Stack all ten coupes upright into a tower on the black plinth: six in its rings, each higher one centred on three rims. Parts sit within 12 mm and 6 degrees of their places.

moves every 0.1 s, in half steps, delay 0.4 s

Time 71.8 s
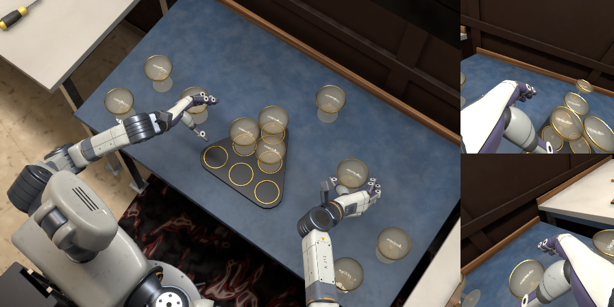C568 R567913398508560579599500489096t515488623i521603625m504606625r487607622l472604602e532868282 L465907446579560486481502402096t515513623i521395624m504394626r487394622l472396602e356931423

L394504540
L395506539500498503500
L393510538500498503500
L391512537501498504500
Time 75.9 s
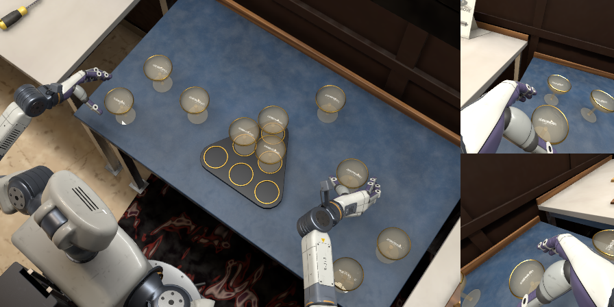C568 R567913398508560579599500489096t515488623i521603625m504606625r487607622l472604602e531876281 L388913470574567489486500401096t515513623i521395624m504394626r487394622l472396602e296908391

Re484552501
Re481554504
Re479554505
Re477558509
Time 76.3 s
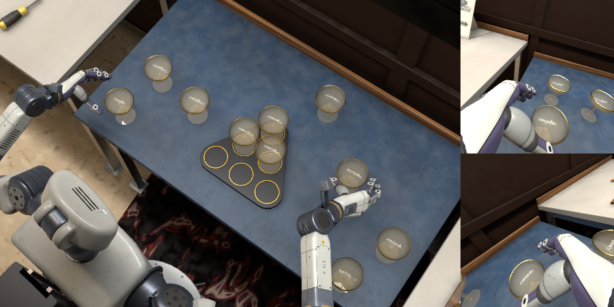C568 R566913398508560579599500489096t515488623i521603625m504606625r487607622l472604602e529882280 L388914470574567489486500401096t515513623i521395624m504394626r487394622l472396602e296908391

Re474562511
Re468566517
Re464568522
Re461568527
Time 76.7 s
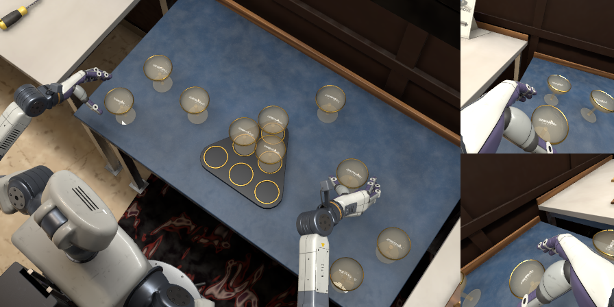C568 R566913398508560579599500490096t515488623i521603625m504606625r487607622l472604602e525896281 L388913470574567489486500401096t515513623i521395624m504394626r487394622l472396602e296908391

Re462562529
hold
hold
hold
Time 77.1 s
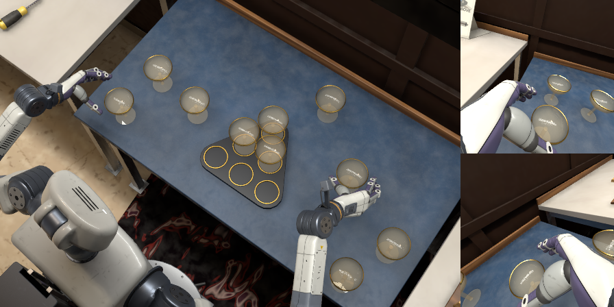C568 R566913398508560579599500490096t515488623i521603625m504606625r487607622l472604602e518909285 L388913470574567489486500401096t515513623i521395624m504394626r487394622l472396602e296908391

hold
hold
hold
hold
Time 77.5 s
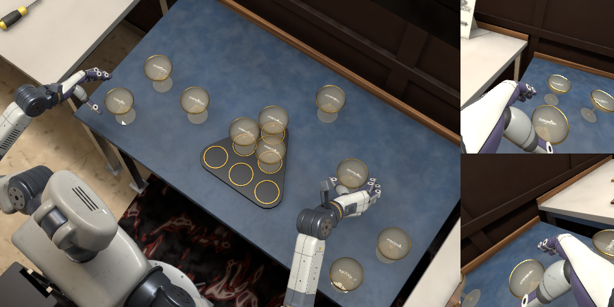C568 R566913398508560579599500489096t515488623i521603625m504606625r487607622l472604602e515913287 L388914470574567489486500401096t515513623i521395624m504394626r487394622l472396602e296908391

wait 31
R500508507
R501518516
R504534527
R505542531
R503546532502500499500
R502542528
R502532520
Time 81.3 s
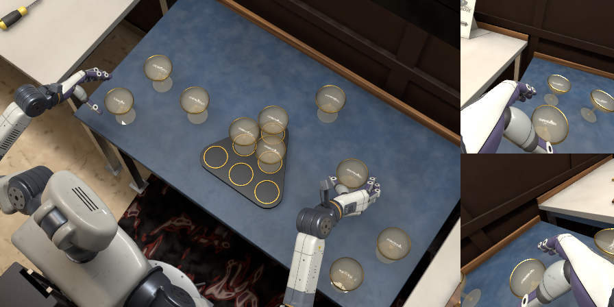C568 R566915400508560579599500490096t515488623i521603625m504606625r487607622l472604602e515914289 L388913470574567489486500401096t515513623i521395624m504394626r487394622l472396602e296908391

R502518513
R502510506
hold
hold
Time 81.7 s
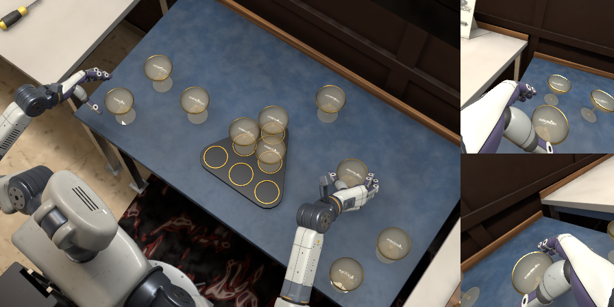C568 R567923406508560580599500490096t515488623i521603625m504606625r487607622l472604602e512918294 L388914470574567489486500401096t515513623i521395624m504394626r487394622l472396602e296908391

Rt500510501i499496500m500494500r500494500l500496502
Rt500516501i500489500m500488500r500488500l500491505
Rt500512501i500494500m500488500r500489500
Rt500499501i500505499m500488500r500489500l501494503
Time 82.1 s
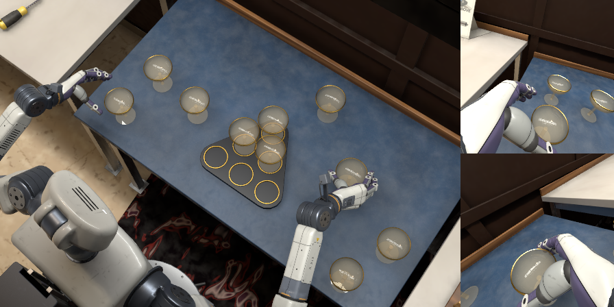C568 R568926407509560580599500490096t515488623i521603625m504606625r487607622l472604602e511919296 L388913470574567489486500401096t515513623i521395624m504394626r487394622l472396602e296908391

Rt500498501i500505500r500494500l501494502
Rt500510501i500493501m500502500r500498500l500497501
Rt500520500i500489501
Rt500521500i500491501m501501500
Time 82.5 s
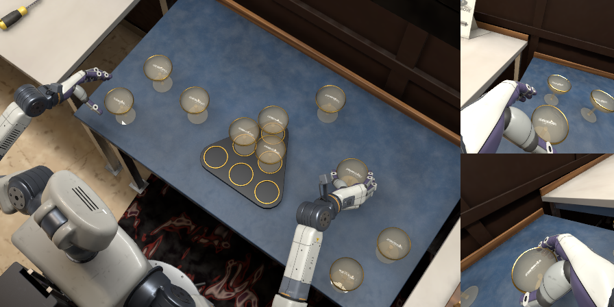C568 R568926407509560580599500489085t515496624i521600625m504593625r487593622l472595607e511919296 L388913470574567489486500401096t515513623i521395624m504394626r487394622l472396602e296908391

R499498498t501516500m501496500
R494490499t502513501i499490502m500494500
R488482496503502500500i499489502
R467474491504504499500
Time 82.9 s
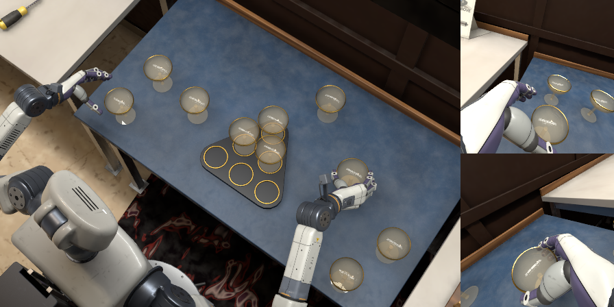C568 R568926407509560580599500490081t514501625i521599625m504595625r487591622l472592608e511919296 L388914470574567489486500401096t515513623i521395624m504394626r487394622l472396602e296908391

R442474487504506499500
R414476482504506499500
R396478480507508500500e466528482
R386478480507508500500
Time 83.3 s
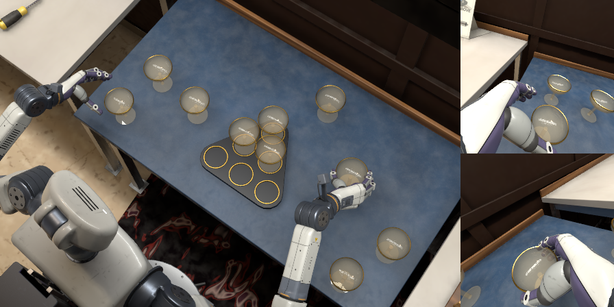C568 R565923407510559580599500488081t515500625i521599625m503593625r487591622l472592608e510920295 L388914470574567489486500401096t515513623i521395624m504394626r487394622l472396602e296908391

R385476482506508498500
R386474487504508499500
R387470491503508500500e460532530
R385466500500508500500e463528552
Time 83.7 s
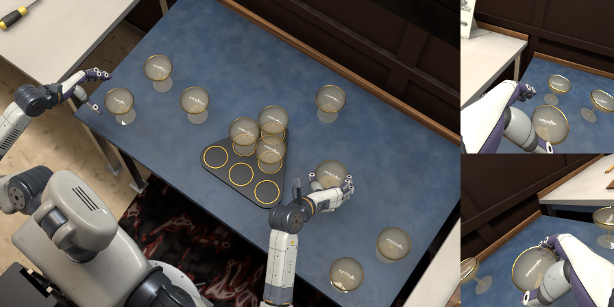C568 R549919403514556582599500483081t515500625i521599625m503593625r487591622l472592608e505924292 L388914470574567489486500401096t515513623i521395624m504394626r487394622l472396602e296908391

R386466509498508501500e462526571
R387478520497508502500e453526586
R385494531494508502500e445524592
R388510542494508502500e439520591
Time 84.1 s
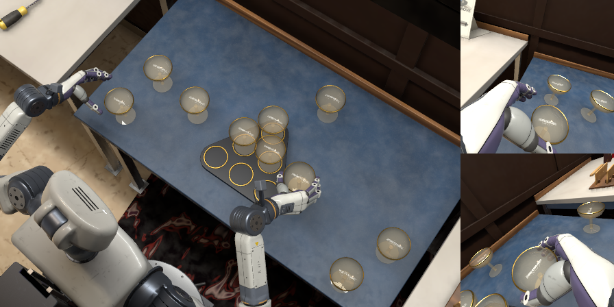C568 R526913400519553582597500478081t515500625i521599625m503593625r487591622l472592608e497931295 L388914470574567489486500401096t515513623i521395624m504394626r487394622l472396602e296908391

R396522546494508502500e438514582
R416530547494508502500e444508566
R436534545494506502500e452504550
R465528534494504502500
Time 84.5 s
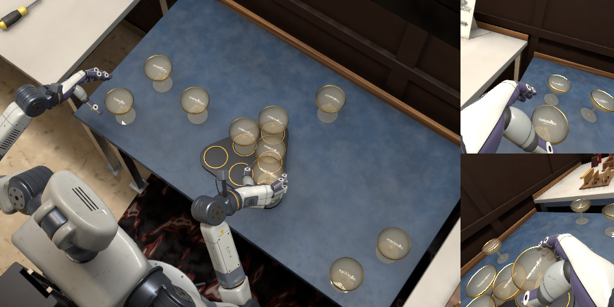C568 R504910404524556580596500472081t515500625i521599625m503593625r487591622l472592608e488936310 L388914470574567489486500401096t515513623i521395624m504394626r487394622l472396602e296908391

R486522522
R498510511
hold
R500500500
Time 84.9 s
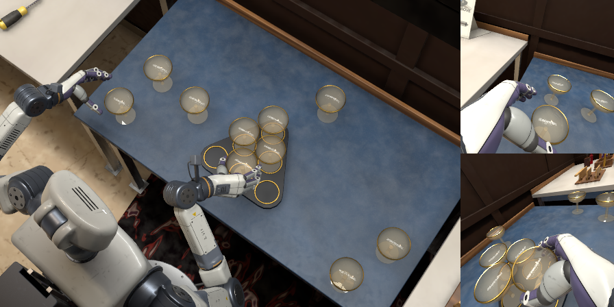C568 R488916414527559576594500466081t515500625i521599625m503593625r487591622l472592608e475939325 L388914470574567489486500401096t515513623i521395624m504394626r487394622l472396602e296908392

hold
hold
hold
hold
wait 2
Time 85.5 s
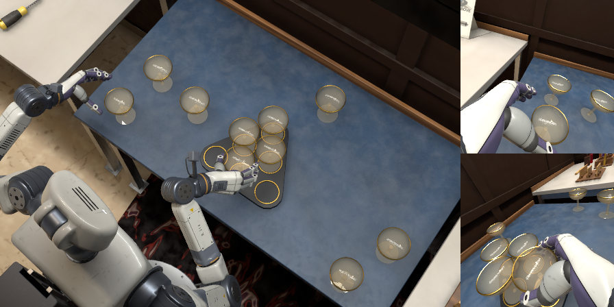C568 R488918415527560575594500466081t515500625i521599625m503593625r487591622l472592608e474939325 L388913470574567489486500401096t515513623i521395624m504394626r487394622l472396602e296908391

hold
R500500500500502500500
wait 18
Rt501514500i499490501m501497500
hold
hold
hold
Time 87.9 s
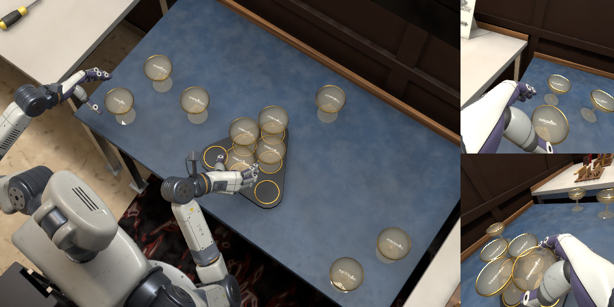C568 R488918415528560575594500465081t515500625i521599625m503593625r487591622l472592608e474939326 L388913470574567489486500401096t515513623i521395624m504394626r487394622l472396602e296908391

hold
hold
hold
hold
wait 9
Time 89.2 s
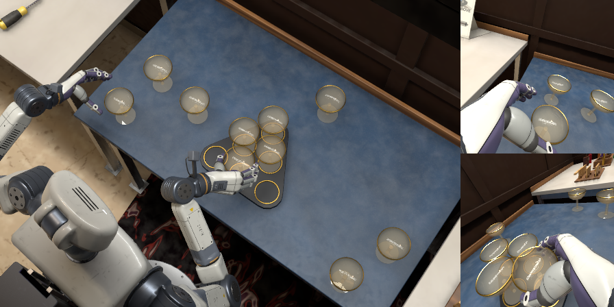C568 R488918415528560575594500465080t515500624i521598625m504593625r487591622l472592608e474939326 L388913470574567489486500401096t515513623i521395624m504394626r487394622l472396602e296908391

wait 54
R501504502500500503500 L508508497
R503508505497500507500 L517518496
R503512505497500507500 L528530495
R503516505497500507500 L533540494500498500500
R502518503 L533546494
R501516502 L528542495
R500510500 L519532496
R499508498 L512520499
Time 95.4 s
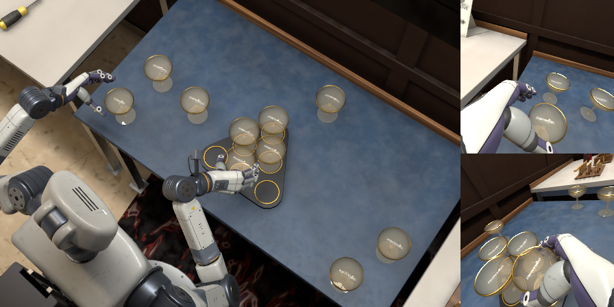C568 R488919416526562574594502465080t515500624i521598625m504593625r487591622l472592608e473939326 L391917470574567489486500401096t515513623i521395624m504394626r487394622l472396602e297909392

L504510499
R500502500
Ri500491502m499497500
Rt501510501i500493502 Lt500489502i500508502m500506500r500506500l500504502
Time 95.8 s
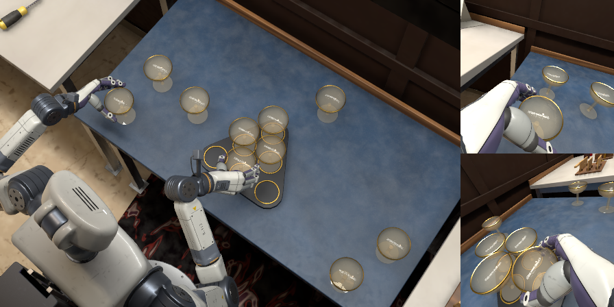C568 R488922416525563574594504465080t515500624i521598625m504593625r487591622l472592608e473939325 L396925469574567490486500401096t515513623i521395624m504394626r487394622l472396602e300913392

Rt500503501i500497501m500499500 Lt500482502i500516502m500512500r500512500l500508504
Rt500499500i499500500m501502500r500501500l500501500 Li500508501m500511500r500511500l500507504
Rt500497500i499502500m501504500r500504500l500502499 Lt500501500i500497500m500511500r500511500l500505502
Rt500496500i499504500m501506500r500506500l500505498 Lm500511500r500511500l500506503
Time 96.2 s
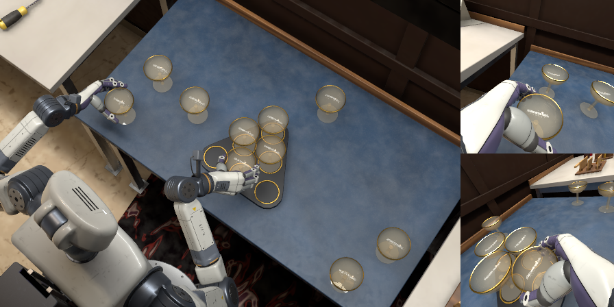C568 R488923416525563574594504465080t515501624i522599625m503593625r487591622l472592608e473939325 L397926469574567490487500401096t515512623i521395624m504394626r487394622l472396602e300914392

Rt500487498i500504500m500511500r500511500l500512494 Lt500495501i500506501m500498500r500502500l500503502
Rt500490499i500505499r500509500 Lt500485501i500510501m500494499
Rt500495499i500502499r500508499 Lt500480501i500510501m500496500
Lm500503500
